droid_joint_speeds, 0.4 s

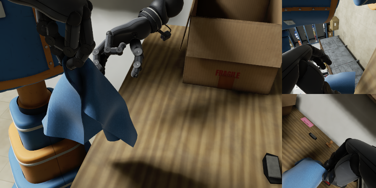R joints 97 20 -76 92 -100 71 -156, 513 25 342, 0 -1 -100, 64 77 0, 0, tips 16 36 124, 24 51 125, 6 51 124, -14 42 56. L joints 106 74 -130 128 -21 24 14, 376 168 189, 66 -56 -50, 65 76 0, 66, tips 17 -6 124, 27 -88 125, 6 -88 125, -13 -40 67. Torso joints 459. Camera 878 -73 560, -66 41 -63, 52 85 0

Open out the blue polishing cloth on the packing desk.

[0.00, 0.00, 0.00, -0.01, 0.00, 0.00, -0.01, 1.00, 0.000, 0.000, 0.000, 0.000, 0.000, 0.000, 0.000, 0.000, 0.000, 0.000, 0.000, 0.000, -0.40, -0.20, 0.37, -0.31, 0.31, 0.06, -0.39, 0.42, 0.000, -0.014, 0.000, -0.003, 0.011, -0.001, 0.000, 0.013, 0.000, 0.000, 0.000, 0.000, 0.000]
